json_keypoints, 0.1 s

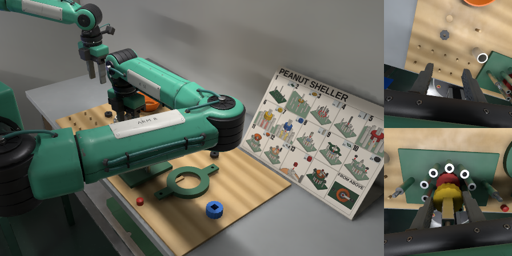R 489 -33 131, 0 0 -100, 5 -100 0, 50. L 569 223 190, 0 -1 -100, 1 -100 1, 51. Camera -71 -777 723, 63 55 -54, 66 -75 1
{"right": {"points": [489.2, -33.4, 251.0, 487.2, 1.8, 131.0, 490.9, -68.6, 131.0]}, "left": {"points": [568.9, 224.0, 310.2, 568.8, 187.7, 190.5, 568.3, 258.5, 189.9]}}

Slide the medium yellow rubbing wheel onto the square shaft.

{"right": {"points": [489.1, -33.2, 247.3, 487.3, -0.9, 127.3, 490.8, -65.4, 127.3]}, "left": {"points": [568.9, 223.7, 310.2, 568.8, 187.5, 190.5, 568.4, 258.3, 190.0]}}
